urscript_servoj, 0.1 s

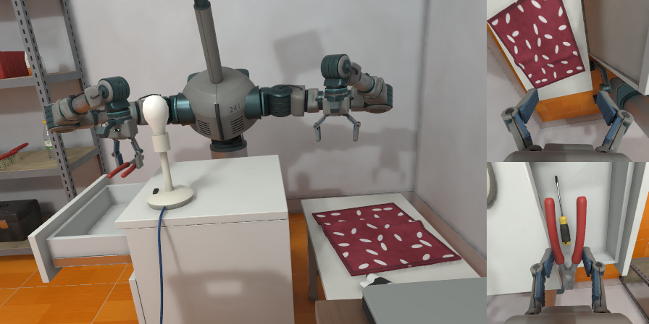R joints 132 58 -77 120 105 -104 71, 498 -244 738, 0 1 -100, -11 -99 -1, 49. L joints 100 80 -39 127 104 -115 31, 427 378 739, -1 1 -100, -29 -96 -1, 96. Torso joints 13. Base. Camera 1443 159 1031, -95 -7 -32, -4 99 -9
servoj([2.2974, 1.0094, -1.3519, 2.0898, 1.8253, -1.8235, 1.2356]) # right
rq_move(125) # right
servoj([1.7390, 1.4030, -0.6880, 2.2137, 1.8176, -2.0039, 0.5406]) # left
rq_move(0) # left
set_torso([0.013])
set_base([0.000, 0.000, 0.0000])

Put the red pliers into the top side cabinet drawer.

servoj([2.2510, 1.0855, -1.3513, 2.0058, 1.7497, -1.8328, 0.9959]) # right
rq_move(151) # right
servoj([1.7396, 1.4032, -0.6876, 2.2139, 1.8177, -2.0049, 0.5406]) # left
set_base([0.000, 0.000, -0.0005])
